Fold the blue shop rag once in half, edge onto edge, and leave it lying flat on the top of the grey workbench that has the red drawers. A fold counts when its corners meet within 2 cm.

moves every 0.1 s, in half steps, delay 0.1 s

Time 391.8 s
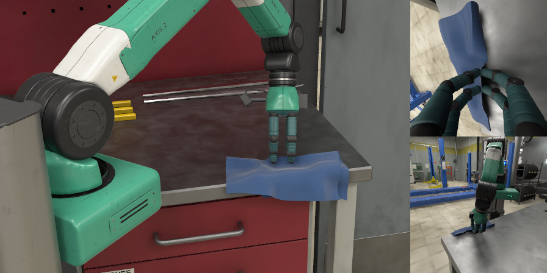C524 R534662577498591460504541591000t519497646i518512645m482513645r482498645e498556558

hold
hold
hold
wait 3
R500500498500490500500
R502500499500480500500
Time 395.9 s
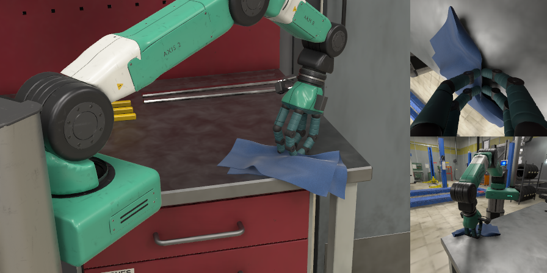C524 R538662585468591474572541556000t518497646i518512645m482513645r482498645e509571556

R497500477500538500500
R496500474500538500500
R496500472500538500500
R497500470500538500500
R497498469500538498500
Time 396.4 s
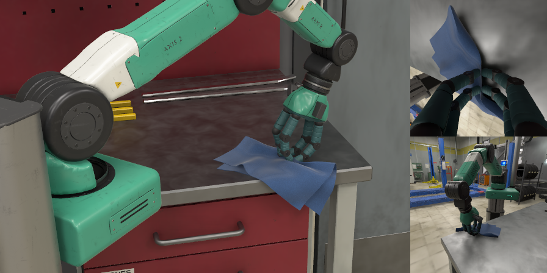C524 R536662579461591487587541528000t518497646i518512645m482513645r482498645e512563548

R497498469500536500500
R497498479500524500500
hold
hold
hold
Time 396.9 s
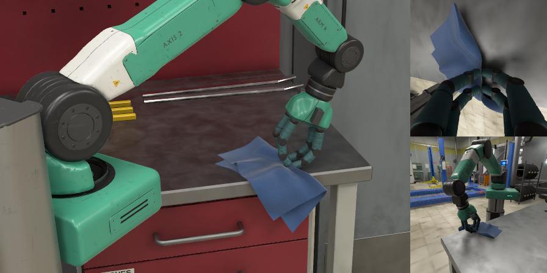C524 R536662575460591494590541513000t518497646i518512645m482513645r482498645e513558544

hold
hold
hold
hold
hold
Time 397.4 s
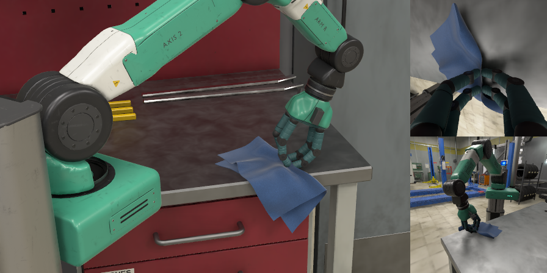C524 R536662575460591494590541513000t518497646i518512645m482513645r482498645e513558544

hold
hold
hold
R493500531
R485500564
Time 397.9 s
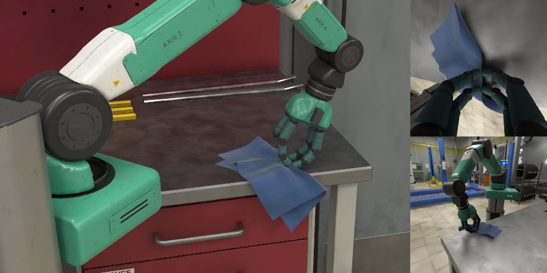C524 R536662576460591494590541513000t518497646i518512645m482513645r482498645e512559545

R478502585
R474502584
R471500581
R467500581
R463500580
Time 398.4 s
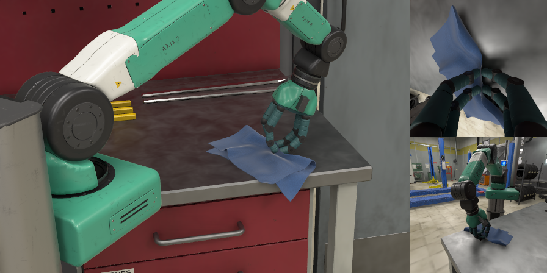C524 R529662597460591494590541513000t518497646i518512645m482513645r482498645e507566556

R461502577
R459500577
R459502570
R471500547
R487500520
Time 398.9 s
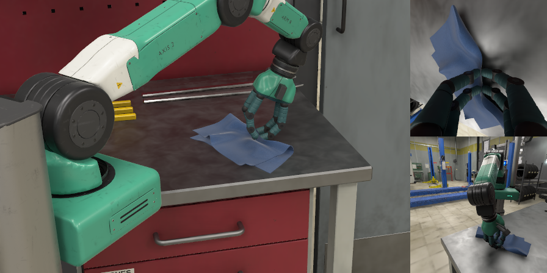C524 R520662614460591494590541513000t518497646i518512645m482513645r482498645e501574565

hold
hold
hold
R500498500t500519488i500472485m500471484r500526483
R500496500t500502496i500488494m500487494r500507494
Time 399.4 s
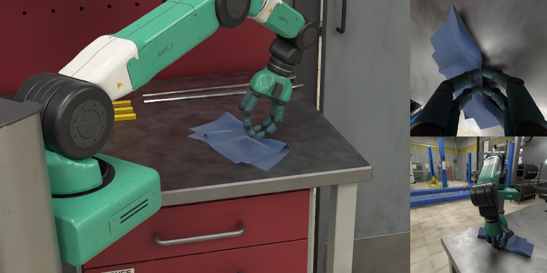C524 R520662614460591494590541513000t518497646i518512645m482513645r482498645e501574565

R500494500t500482500i500508500m500507500r500484501
R502494500t500478501i500516502m500515501r500475502
R504490501t500477502i500520503m500519502r500473502
R508484502500500498500t500494501i500507502m500507501r500490501
R516458502503500488500t500490500i500510500m500511500r500489500
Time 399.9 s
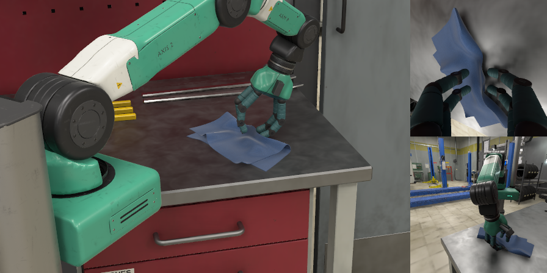C524 R521660614460591494591540513038t518473647i518527647m482527646r482473646e501573564

R520432503504500476500m500508500
R511420498505504470500i500507500m500507500
R496424493502510472500
R485432486502518476500
R476436480501524480500
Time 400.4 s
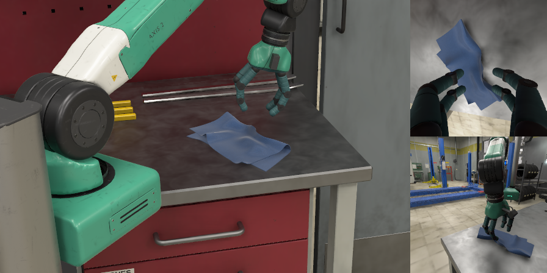C524 R523643613479598498598521508052t518466646i518534647m482534646r482466646e493552559

R471446475500530482500
R471454473500532484500
R473466473499530485500
R475472476497530487500
R473478473496530489500
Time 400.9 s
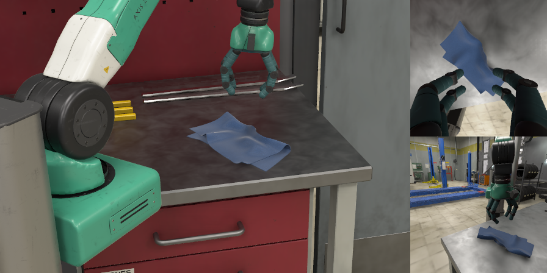C524 R516633607493600502598507483052t518466646i518534647m482534646r482466646e482535552

R474480471496530489500
R474484469498530491500
R476490472497530493500
R484496480499520498500
hold
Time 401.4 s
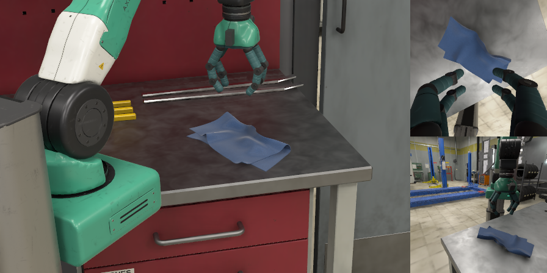C524 R511629601500600500592500460052t518466646i518534647m482534646r482466646e476527546

hold
hold
R497518485498514500500t500512500i500488500m500488500r500512500
R495538468496528501500
R496552456495536503500t500512500i500488500m500488500r500512500
R496552456497536503500t500512500i500488500m500488500r500512500
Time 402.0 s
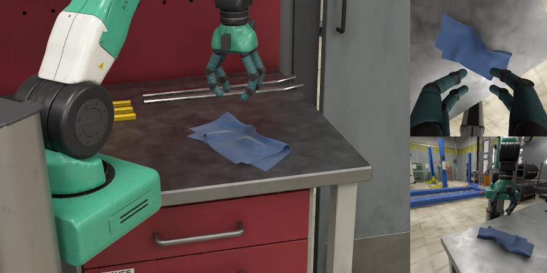C524 R510634597499600499586500449032t518476647i518524647m482524646r482475646e477527546

R495550458497536503500t500508500i500492500
R494550457495536503500t500506498i500490497m500490497r500510497
R494552457495536505500t500504500i500495500m500496500r500504500
R494552455495536505500t500507498i500490497m500491497r500509497
R495550458497536503500t500514494i500480491m500481491r500519491
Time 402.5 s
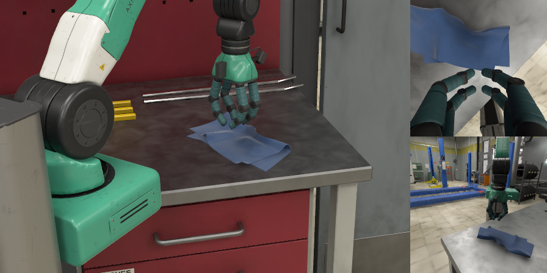C524 R508647586495600496567501426008t518488646i518512646m482512645r482488646e481530546

R495546460497534503500t500502499i500496498m500496499r500504499
R496532472498522501500t500495502i500507503m500506503r500494503
hold
Rm500504502r500496502
Ri500502501
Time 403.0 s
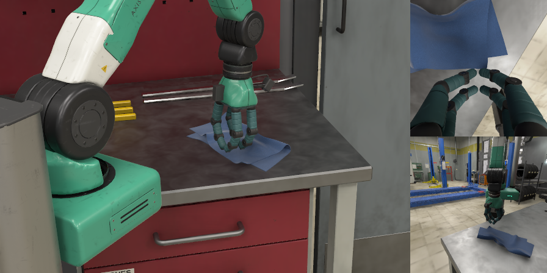C524 R508654579493600496551500414007t518488646i518511646m482511646r482489646e484531547

hold
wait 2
R497520503500504500500
R495538505500508500500
R495544505
R497532503
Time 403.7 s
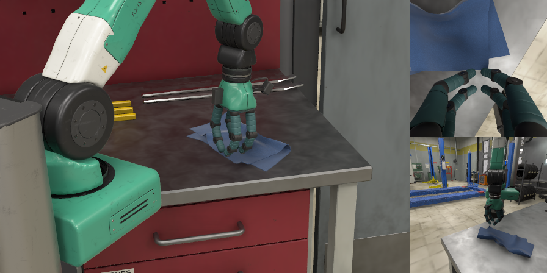C524 R507659580493600496549500413008t518488646i518512647m482512646r482488646e485535549

R500522500
R500516500
hold
R500504498i500499500m500499500r500501500
R506502493500496500500t500503499i500494498m500494498r500506498
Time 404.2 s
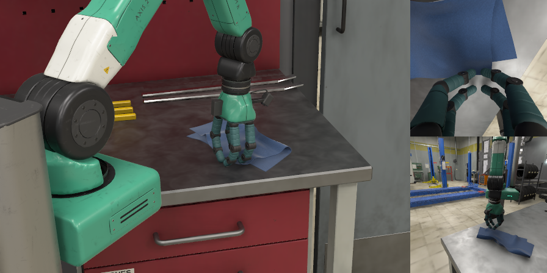C524 R507663580493600496549500413008t518488646i518512646m482512646r482488646e487536551

R513502487500492500500t500506498i500489496m500489496r500511496
R521502482500490500500t500507497i500489495m500489495r500511495
R523502481500488500500t500504499i500494498m500494498r500506498
R521500480500488500500t501496502i500507503m500506502r500494502
R519500482500488500500t501495503
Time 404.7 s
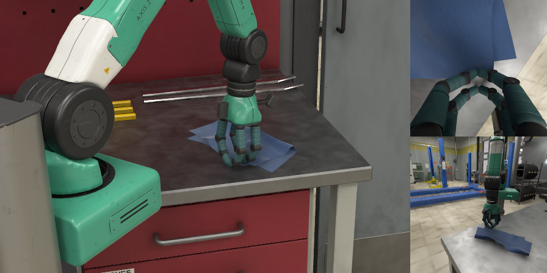C524 R511663577493600496555500416000t518492645i518505644m482506645r482494645e489536548

R513500487498492500500t501494503
Ri500504501
hold
R500504500500500502500t500498501
hold
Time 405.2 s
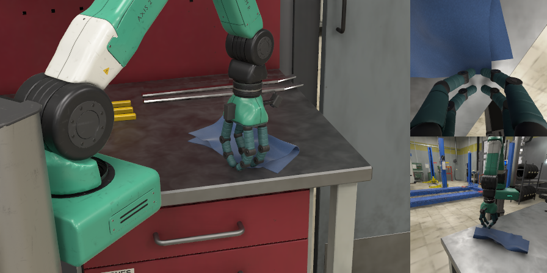C524 R513662575494600495559500419008t519487647i518512647m482512646r482488646e490536547

hold
hold
R500494502
R498482501t500492500i500506500m500506500r500494500
R491464510498498500500t500479499i500518500m500518500r500482500
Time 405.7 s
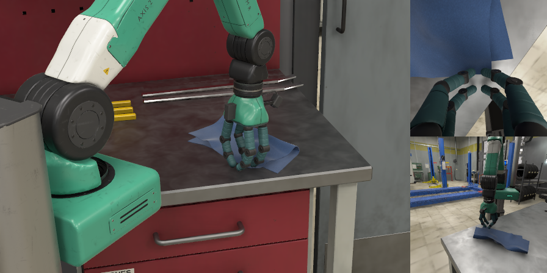C524 R513662575493600495559500419010t519486648i518512647m482512646r482488646e490535547

R481454520500496500500t500474499i500529500m500529500r500471500
R461456542500492500500t500468499i500536500m500536500r500464500
R445466559500492500500t500477500i500527500m500528500r500472500
R434484571500490500500i500516499
R431496574500490500500
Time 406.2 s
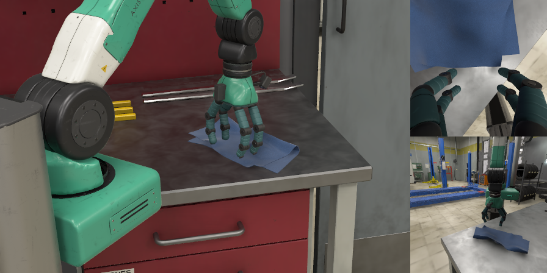C524 R505653583493600494563500422088t519447647i518551647m482551647r482449647e480531549

R437510567500492500500
R448518558500494500500
R464522539
R480520524
R492512508
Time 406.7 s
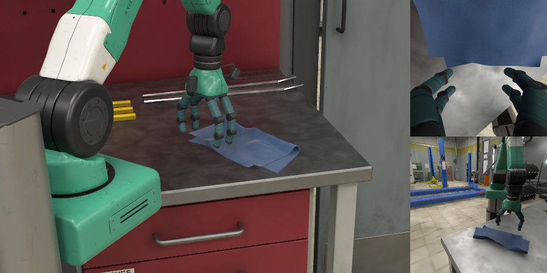C524 R492656597494600494567499426093t519445647i518555647m482555647r482445647e474536558

R497504503
hold
R500500500500498500500
hold
hold
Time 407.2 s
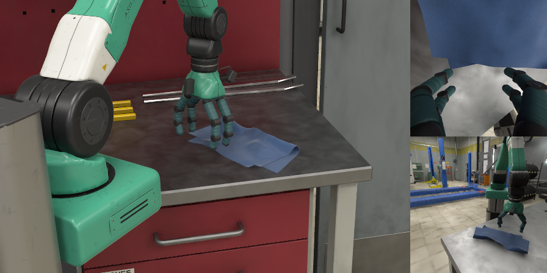C524 R492657598494600494567500426094t519445647i518555647m482555647r482445647e474536558

R500514498
R500528498
R500532498
R502524500
R500514500
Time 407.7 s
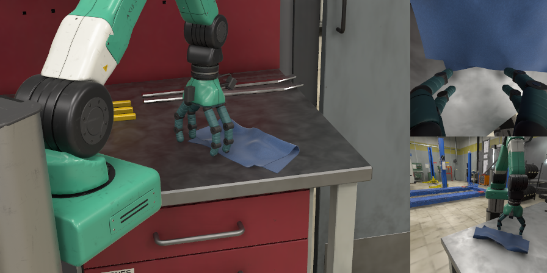C524 R492661598494600494568499426094t519445647i518555647m482555647r482445647e475538560

R500510500
hold
Rt500494500i500506500m500505500r500495500
Rt500479499i500520500m500517500r500483500
Rt500476498i500523499m500518500r500482500
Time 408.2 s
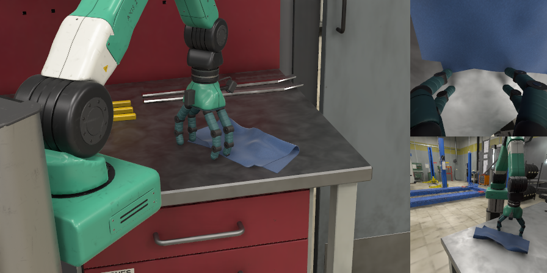C524 R492663598494600494567500426109t519437647i518562647m482561647r482439647e475540561

Rt499482496i500520496
Rt499494498i500511497
Rt500503501i500499500
R500500500t500505502i500494502
Ri500492503
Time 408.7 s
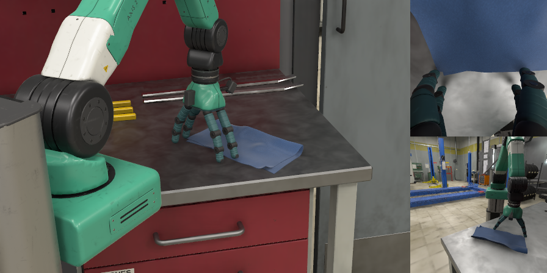C524 R492663598494600494568499426126t518422645i518580645m482574647r482426647e475540561

Rt500503501i500496501
Rt500503501
Ri500498501
Ri500498501
R500494500
R500482500
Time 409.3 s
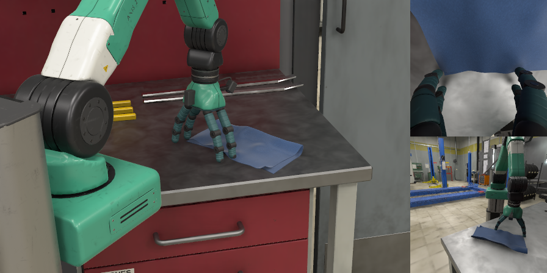C524 R492662598494600494568500426126t518426647i518574647m482574647r482426647e475540561

R500462500i500499500
R500438500t500499500
R508418500502498500500i500501500
R525406498503496497500
R540400495505496495500
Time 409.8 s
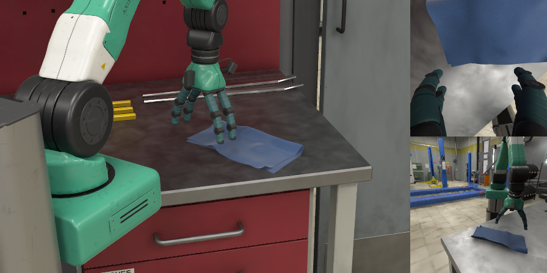C524 R493647598495600495568500427126t518426647i518574647m482574647r482426647e472531554

R545398494505494495500
R545398494505494495500
R545400494506494493500
R536420494503496495500
R519456496
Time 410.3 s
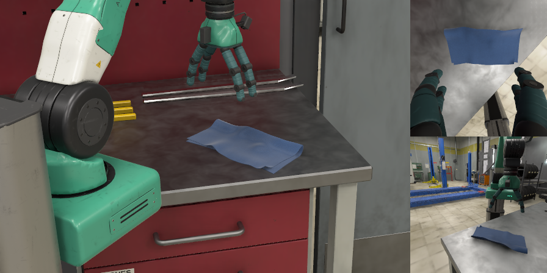C524 R504623596500600500572500430126t518426647i518574647m482574647r482426647e471521541

R506488501500498500500
hold
hold
hold
R487536501498502501500t500511500i500490500m500490500r500510500
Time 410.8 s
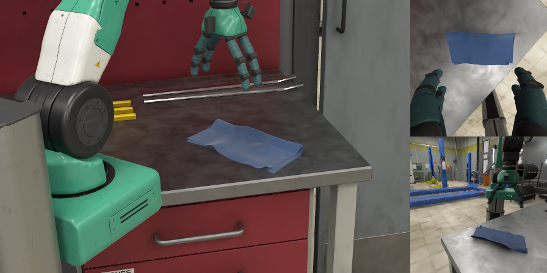C524 R505622596500600500572500431126t518426647i518574647m482574647r482426647e471521541

R475570502497504503500t500507502i500489503m500490503r500510503
R467592501495504503500t500502499i500498499m500498499r500502499
R467592502497502503500t500501499i500499499m500498499r500502499
R467592501497502505500t500501499i500500498m500500498r500500498
R469592501497504505500t500503500i500498499m500497499r500503499
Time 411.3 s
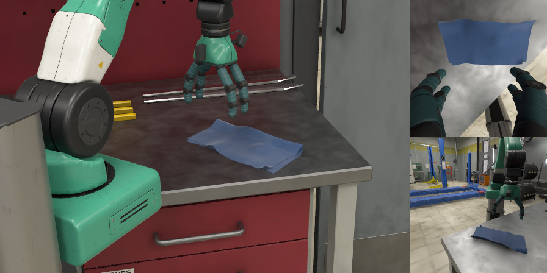C524 R498641597497600497570500429116t518434647i518566647m482565647r482435647e473528550

R469592501495504505500t500507501i500490502m500490502r500510502
R469584503495504503500t500518502i500474503m500474503r500526503
R479558501t500503501i500495501m500494501r500505501
R492524500t500494499i500508498m500509498r500491498
Rt500490498i500515497
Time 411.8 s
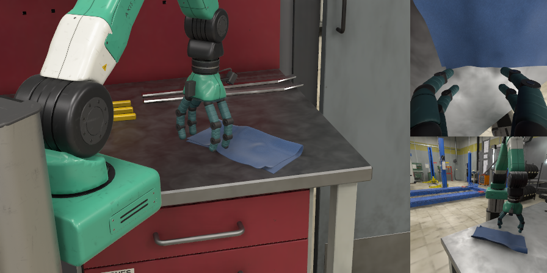C524 R492658597494600494569499427098t518441648i518555649m482554649r482445649e474536558

hold
hold
hold
hold
hold
hold
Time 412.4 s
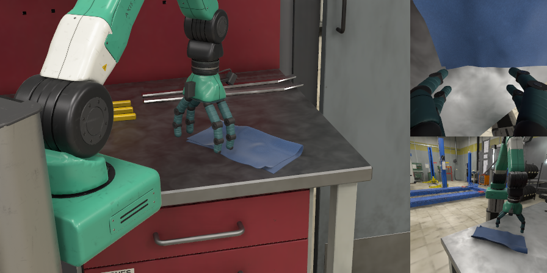C524 R492658597494600494569500427112t518436647i518564647m482563647r482437647e474536558

R498512500
R497524497
R497528497500502502500
R500520500
R502512500
R500510500
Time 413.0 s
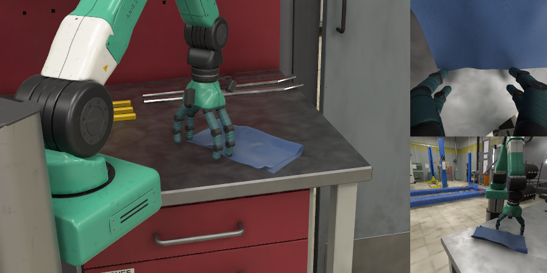C524 R492662596493600494568500427112t518436647i518564647m482563647r482436647e475539560

hold
Rt500498500i500503500m500503500r500497500
R500504498t500497500
R503504497t500495500i500505500m500505500r500495500
R503504495t501495500i500504500m500503500r500497500
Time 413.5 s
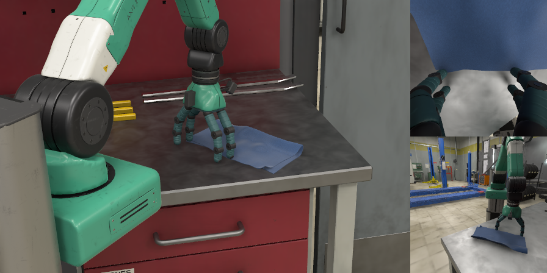C524 R492663596494600494568500427118t518433647i518567646m482567647r482433647e476539560

R506504493t501493499i500506500m500504500r500496500
Rt501494499i500507500
R505504495t500493499i500507500m500504500r500496500
R505502495i500505500m500503500r500497500
R506502493500500500500i500502500
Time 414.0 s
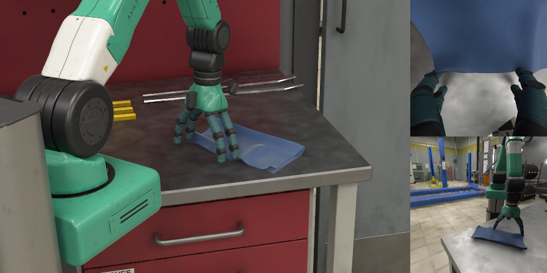C524 R493663595494600494568500427126t519423646i518578646m482573646r482427646e476539560

Ri500499500
Rt500501500i500497500
Rt499502501i500497501
Rt499503501i500497501
Rt500503501i500496501
Rt500503501
